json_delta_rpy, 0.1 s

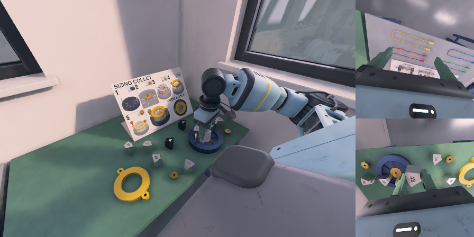R 364 -417 161, -1 0 -100, -10 99 0, 38. L 407 581 306, 0 0 -100, 0 100 0, 110. Base. Head -45 38. Camera 158 -61 541, 56 -56 -62, -71 -71 0

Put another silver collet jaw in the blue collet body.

{"right": {"position": {"x": 11.1, "y": -17.0, "z": -1.3}, "rotation": {"roll": 0.2, "pitch": 0.1, "yaw": 7.4}, "grip": 0.25}}
